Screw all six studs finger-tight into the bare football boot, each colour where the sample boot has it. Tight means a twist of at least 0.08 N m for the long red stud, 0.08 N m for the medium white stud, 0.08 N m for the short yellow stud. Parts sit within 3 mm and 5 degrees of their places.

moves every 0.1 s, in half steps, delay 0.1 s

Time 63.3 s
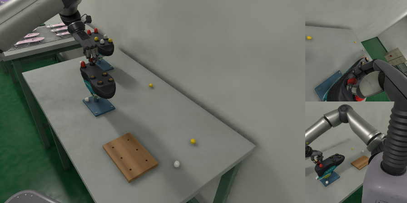C537 R439611460500600499555500416008t511527604i521548605m505549605r492534548e439538413

R498498500500642500500
R500498500502644498500
R500498500500644498500t504517494i497490497r500501499
R498498500500644500500
R498498500500642500500
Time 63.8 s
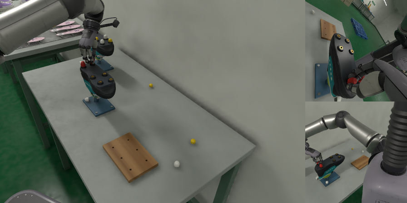C537 R438611461500600499449499414008t512528604i521548606m505549605r492536547e442545413

R500498500500642500500e552510422
R498498498500642500500e557510401
R498498498500644500500e559516383
R500498498502644500500
R500498500502644500500
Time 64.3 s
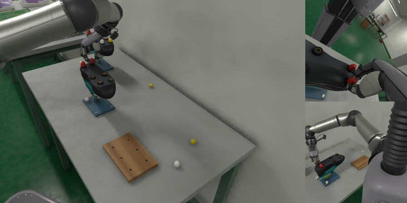C537 R439611461500600499400500507008t513528604i521549606m505549605r492536547e454547392

R500498500502644498500i497489495
R498498500502640500500t502513496i497491496m500493497
R496498501502606502500t501505499i499496499m500497499
R496498501504558501500t500499500i500501500m500501500
R498500500502488500500t500498500i500502500m500502500
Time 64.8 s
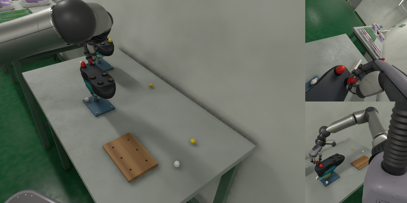C537 R440611461499600500444499583012t513526605i521550606m505550606r492536547e456544373

R498500500500426498500t500497500i500503500m500503500
R498500500500384498500t500497500i500504500m500504500
R496500501500364500500t500495500i500509500m500508500r500499503
R494498501500358502500i499508499m500508499r500499504
R494498501500356502500i499504500m500504500r500499504
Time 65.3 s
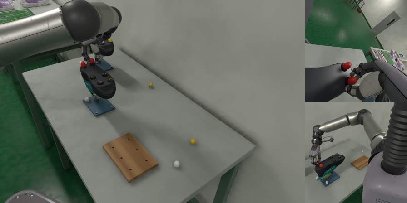C537 R440612461500600500402501518025t512521605i521559606m505558605r492535549e455548389

R496498501500356502500i499500500m500501500r500499505
R496498499500356500500i500498500m500499500r500499504
R497500496500356500500r500499503
R498498498500356498500m500499500r500500502
R499498496498356498500
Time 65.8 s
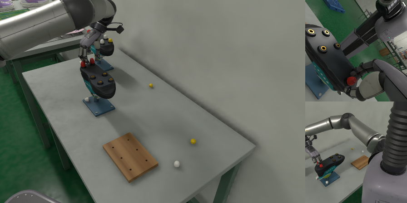C537 R438611462499600500449500414023t512520605i520558606m504552604r492534555e445549411

R501500492499354496500m501506502e458458536
R499498492502356498500m501507502e462440517
R500496498502356498500m501502500
R498498500500356498500
R500498500500356498500m500499500
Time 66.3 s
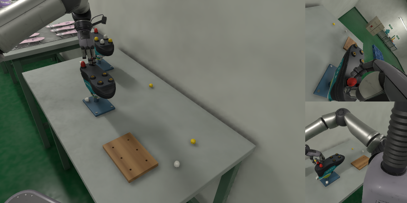C537 R438612460500600500546500411026t512520605i520558606m506559605r492534556e439539413

R500498498500358498500
R498496498500358500500
R496498499500358500500
R496498499500356500500
R496498499500358500500
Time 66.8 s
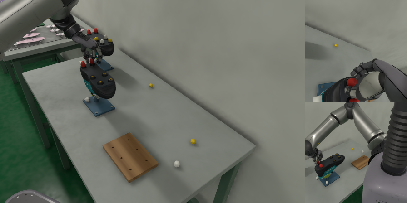C537 R439612459500600500600500502026t512520605i520558606m506559606r492534556e445533399

R496498501500358500500t500502500i499497500m500498500
R496498501502388498500t500506500i499494500m500494500
R498498500502428498500i500494500
R498498500502466498500t500505500i500494500m500494500
R498498500500488500500t500505500i500494500m500494500
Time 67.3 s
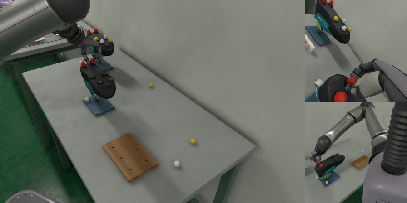C537 R440611459501600501571499571014t513526605i520552606m506552606r492534556e452536380

Rt500500499i500494500m500494500
R498500500t500505499i500497499m500497499
Rt501512496i499495497m499495496r500500498
Rt502519494i498493497m499493496
R498500498500534500500i498492497m499492496r500500497
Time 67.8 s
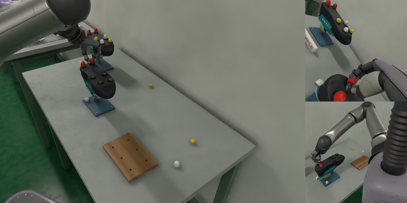C537 R440612460500600501570499571010t513527604i520549605m505550605r492534554e452536380

R500498500500584500500e476480574
R500498502500622500500i498491496r500500498
R498498502500640500500t501515495i498491497m500494497r500500498
R498498500500642498500t502517494r500500498
R500498500498644498500m500494497r500500498
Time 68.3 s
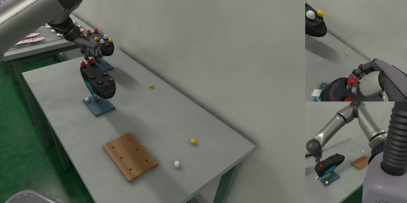C537 R439612459500600500599500484009t512528604i520549605m505549605r492534550e444533400

R500498500498644500500r500500498
R500498498500644500500r500500498
R498498498500644500500
R498498498500644500500
R498498498500644500500r500501499
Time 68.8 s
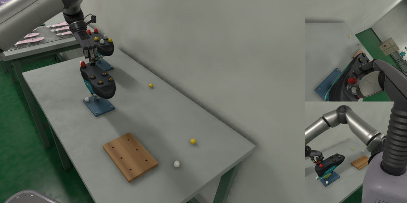C537 R438612460500600500528500404009t512528604i520549605m504549605r492534548e439539414

R498498498500642500500
R498498498500642500500
R498498498500642500500
R498498498500642500500r500501499
R498498498498644500500e551514430
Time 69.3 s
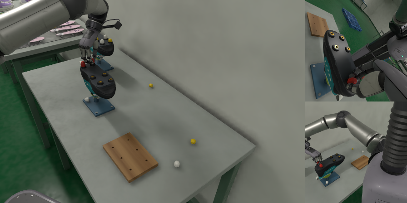C537 R439612461500600500435500424009t512528604i520549606m504549605r492535547e444545411

R498498498498644500500e558518407
R498498498500644500500e559520387
R498498498500642500500
R498498498502642500500i498490496
R498498500502642500500
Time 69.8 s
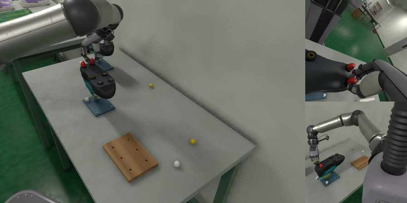C537 R440612461500600499403500525009t511529604i520549606m504550605r492536547e455547387

R498498500502642500500t503515495i498491497m500494498
R496498501502614502500t501507498i499496499m500497499
R496498499502570502500t500499500i499500500m500501500
R496500501502502500500t500498500i500502500m500502500
R498500500500438498500t500497500i500503500m500503500
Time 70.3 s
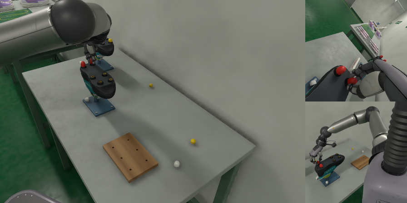C537 R440612460500600500439500579013t511526604i520551606m504552605r492536547e456544372

R498500500500390498500t501497500i500504500m500504500
R498500500500366500500t501494500i500508500m500507500r500499503
R496498501500358502500m501507500r500499504
R494498501500356502500t501497500i500503500m501503500r500499504
R494498501500356502500m501500500r500499505
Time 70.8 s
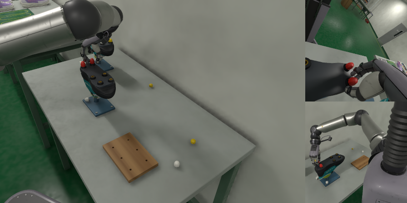C537 R439612461500600500401500489026t512521604i520559606m505559605r492535551e454548393

R496498501500356500500r500499504
R498498498498356498500i500501500r500499504
R498496498500356498500
R499498496498356498500
R499500492500356498500m501506502e463468537
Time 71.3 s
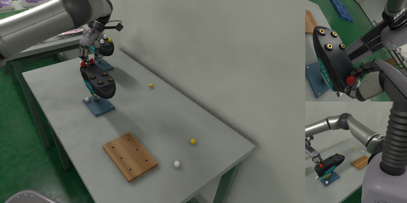C537 R438612461499600500466499406024t512520604i520558606m505555604r492533556e444548412

R499500494502356498500m501507502e461444523
R498496498502356498500m500502500
R498498500500356498500
R498498500500356498500m500499500
R500498498500358498500
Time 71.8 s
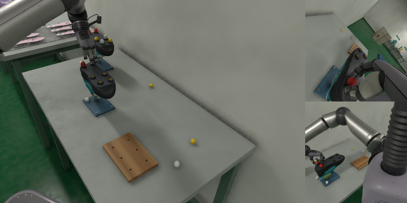C537 R439612460500600500561500421026t512520604i520558606m505559605r492533556e439538412

R498496498500358498500
R498498498500358500500
R498498500500358500500
R498498498500358500500
R496498499500356500500
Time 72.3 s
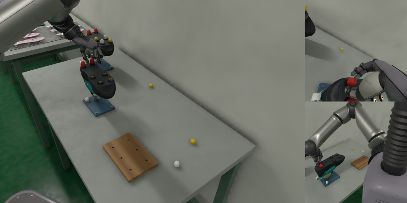C537 R440612459500600500598500520026t512520604i520558606m505558605r492533556e447533395

R496498499500378500500t500505500i500494500m500495500
R496498499502420498500
R496498501502460498500t500505500i500493500m500494500
R496498503500484500500t500504500i500493500m500494500
Rt500504500i500499499m500494500
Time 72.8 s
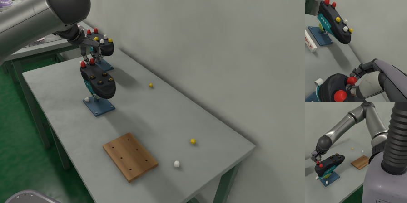C537 R440612459501600501570499572014t513526604i520552606m505552606r492533556e452536380

Rt500504500m500500499
Rt501506498i499494498m500497498r500500499
Rt501511496i499490498m499493497r500500498
R498500500500528500500t501516494i498488497m499490496r500500497
R498500500500574500500t501511496i499492497m500493497
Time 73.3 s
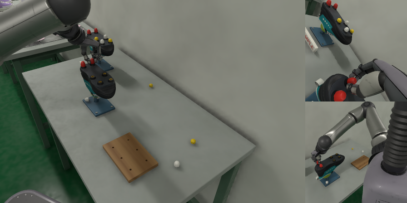C537 R440612459500600500576500565009t513528604i520549606m505549605r492534553e452536381

R498500500500616500500i499493498m500495498r500500498
R498500500500636498500r500500498
R498498500500642498500t502513496i498493498r500500498
R498498498500644498500t502515495i498492497m500494497r500500498e458514594
R498498498500644500500t503517494m500493497r500500498
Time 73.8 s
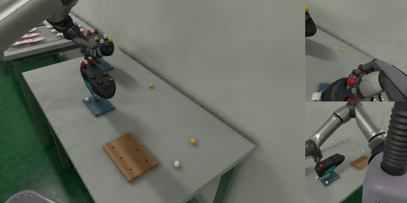C537 R439612459500600500594500466009t511527604i521548605m505549605r492534550e442533404

R498498498500642500500r500500498
R498498498500642500500r500501498
R498498498500642500500
R498498498500642500500
R498498498500642500500
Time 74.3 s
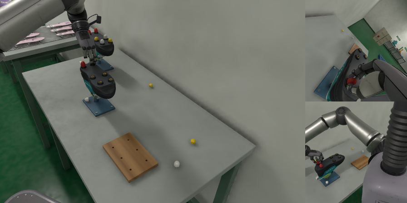C537 R438612460500600500522500402009t511527604i521548605m505549605r492534548e439541415

R498498498500642500500t504516494i497492497r500501499
R498498498500642500500
R498498498500642500500
R498498498500644500500
R498500498500644500500e558516409
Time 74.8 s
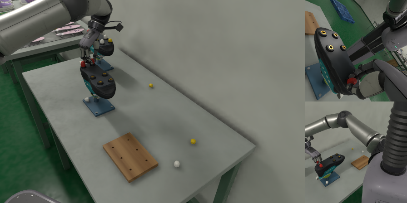C537 R439612461500600500416500446009t512528604i520549606m505549605r492535547e445545408

R498498498500644500500e562520389
R498498498500644500500
R498498498500644500500
R498498498502642500500
R498498498502642500500
